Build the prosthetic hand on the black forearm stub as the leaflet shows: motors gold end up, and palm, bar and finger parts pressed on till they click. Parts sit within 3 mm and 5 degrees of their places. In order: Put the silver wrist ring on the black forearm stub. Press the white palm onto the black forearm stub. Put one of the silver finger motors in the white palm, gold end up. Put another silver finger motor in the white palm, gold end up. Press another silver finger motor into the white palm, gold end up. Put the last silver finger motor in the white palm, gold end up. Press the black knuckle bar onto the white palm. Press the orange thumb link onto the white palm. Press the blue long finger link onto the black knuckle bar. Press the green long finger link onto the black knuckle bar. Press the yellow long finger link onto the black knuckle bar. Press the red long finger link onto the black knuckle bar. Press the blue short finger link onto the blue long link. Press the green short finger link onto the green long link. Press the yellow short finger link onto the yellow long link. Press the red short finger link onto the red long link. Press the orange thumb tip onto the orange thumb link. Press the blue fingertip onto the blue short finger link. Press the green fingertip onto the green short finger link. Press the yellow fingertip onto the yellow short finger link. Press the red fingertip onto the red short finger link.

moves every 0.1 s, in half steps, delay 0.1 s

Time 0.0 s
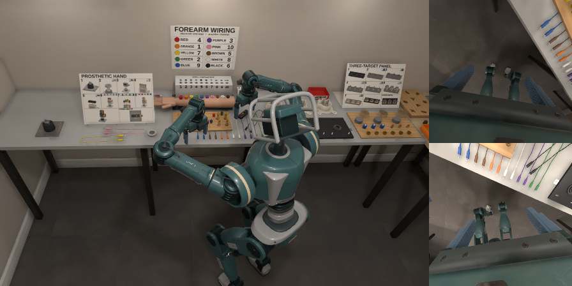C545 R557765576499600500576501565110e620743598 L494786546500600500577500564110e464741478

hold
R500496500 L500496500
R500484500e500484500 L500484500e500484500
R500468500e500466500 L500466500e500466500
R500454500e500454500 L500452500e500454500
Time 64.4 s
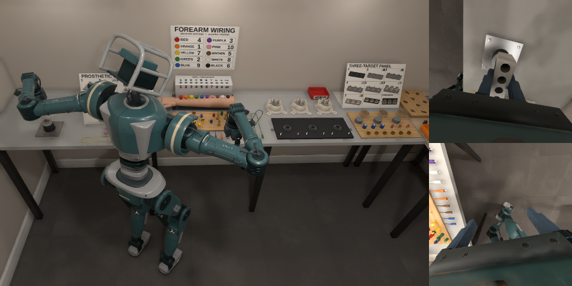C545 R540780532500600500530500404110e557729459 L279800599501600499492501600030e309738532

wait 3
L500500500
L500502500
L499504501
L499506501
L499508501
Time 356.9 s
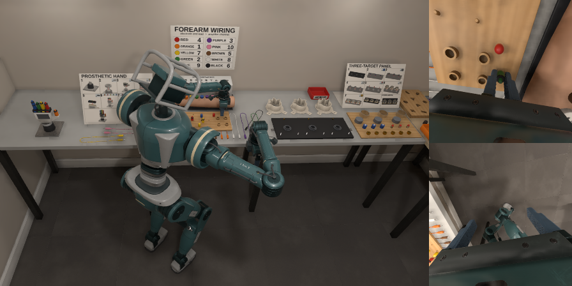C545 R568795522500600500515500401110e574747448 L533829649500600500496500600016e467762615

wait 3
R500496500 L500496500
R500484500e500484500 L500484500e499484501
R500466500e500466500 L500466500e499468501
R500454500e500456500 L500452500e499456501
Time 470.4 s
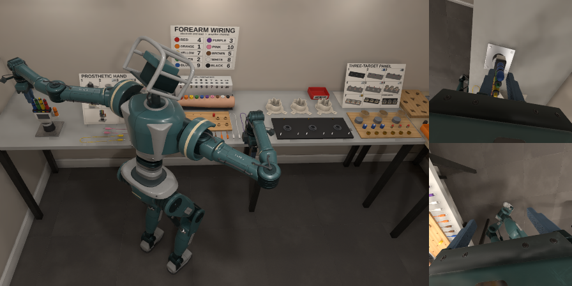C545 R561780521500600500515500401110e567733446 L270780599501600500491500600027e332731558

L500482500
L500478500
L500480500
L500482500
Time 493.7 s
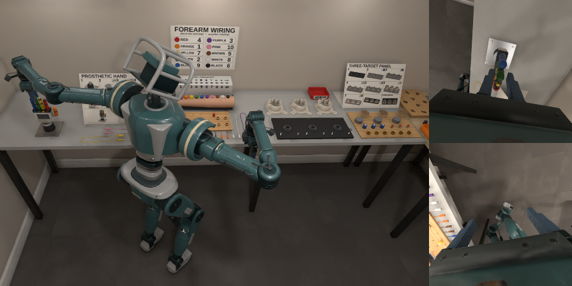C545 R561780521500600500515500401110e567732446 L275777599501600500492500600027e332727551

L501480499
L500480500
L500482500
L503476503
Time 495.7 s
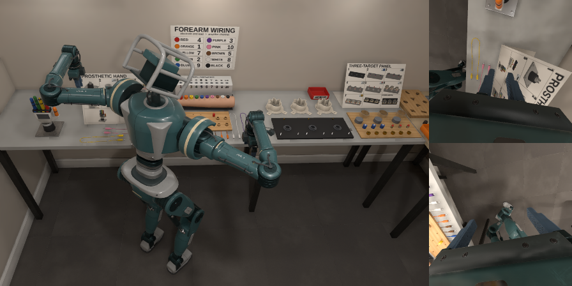C545 R561780521500600500515500401110e567731446 L336766615500600500492500600027e334722541

L592506527
L589506527
L589508527
L589510525e497504559
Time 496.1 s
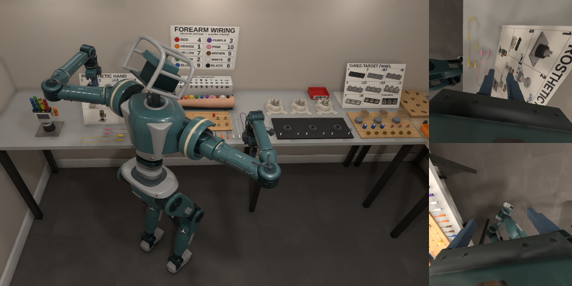C545 R561780521500600501515500401110e567732446 L355768621500600500492500600027e333721550

L592508522
L592508519
L592510513
L592514508500504500500
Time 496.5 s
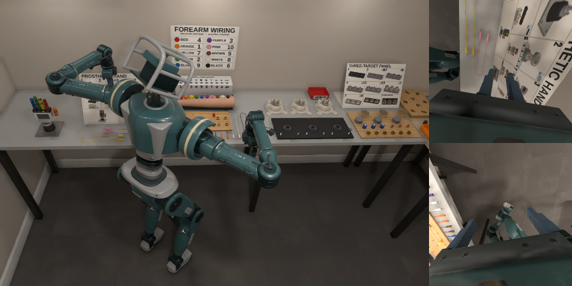C545 R561780521500600500515500401110e567732446 L375770626500600500492500600027e333722564

L592516502501508499500
L593516498501510499500
L593516495500510500500
L593516492499510499500
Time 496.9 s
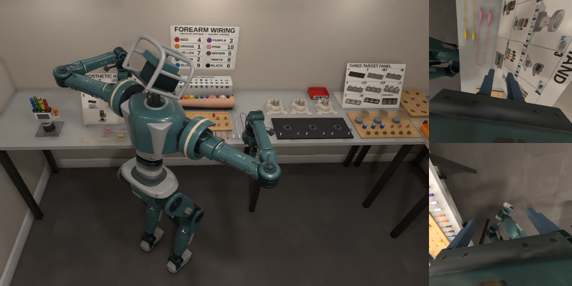C545 R561780521500600500515500401110e567732446 L395773626500600500496500600027e336723579

L592516491499510499500
L591516489500510500500
L591516489501510499500
L591516489501510499500
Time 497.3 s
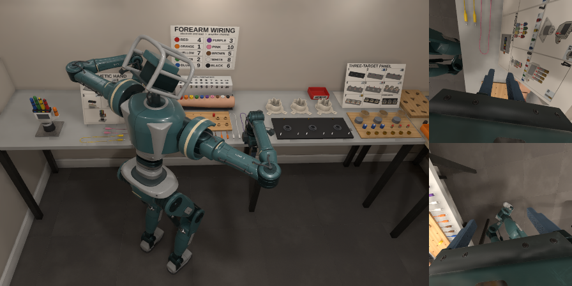C545 R561780521500600500515500401110e567732446 L414777624500600499504501600027e345728598

L589516488500510500500
L593518489500510500500e580532578
L595518491500510500500
L592516491501510499500
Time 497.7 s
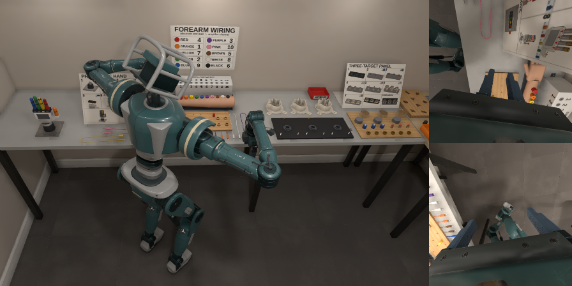C545 R561780521500600500515500401110e567732446 L434780621500600500511500599027e360736616

L591520489499510499500
L591524489499510499500
L589526491501512499500
L591532492501508499500
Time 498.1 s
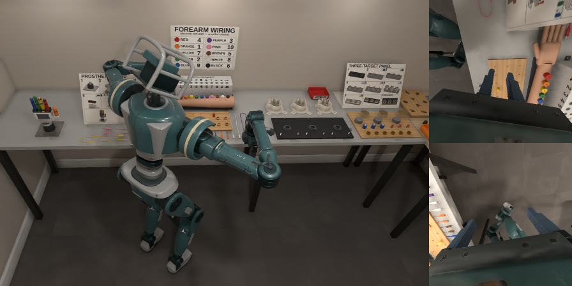C545 R561780521500600500515500401110e567732446 L454785619500600499518501598027e380742627

L592536496
L588542501
L583546502
L579550503
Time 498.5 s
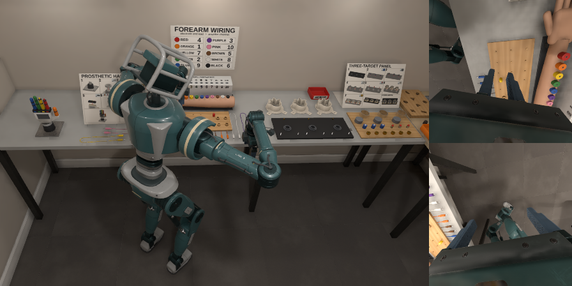C545 R561780521500600500515500401110e567732446 L473792618500600500522500598027e400748632

L576552503
L575558505
L568560506
L552564505
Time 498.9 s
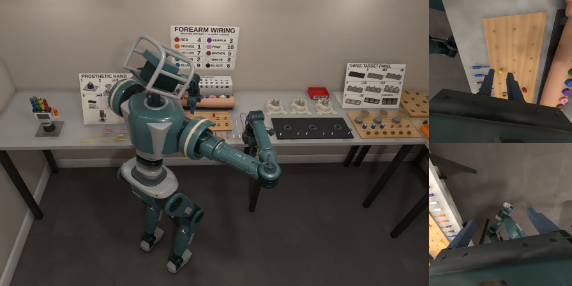C545 R561780521500600500515500401110e567732446 L490803619500600500522500598027e416754630

L534566503
L514558500
L503542500
L500524500
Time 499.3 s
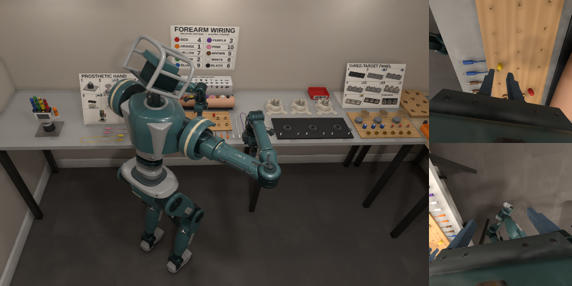C545 R561780521500600500515500401110e567732446 L498817619500600500522500598027e423760628

hold
hold
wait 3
L500502500
L501504501
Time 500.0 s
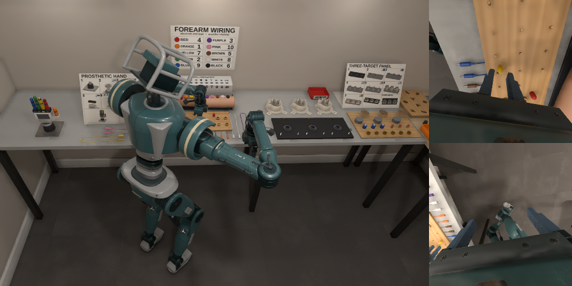C545 R561780521500600500515500401110e567732446 L498820619501600500522500598027e423761627

L503508500
L503510500
L500512500
L499512501
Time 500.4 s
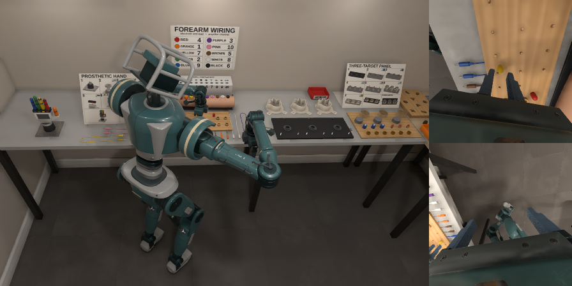C545 R561780521500600500515500401110e567732446 L499821619501600500522500598027e424761627

L499512501
L500510500
L501510499
L500512500
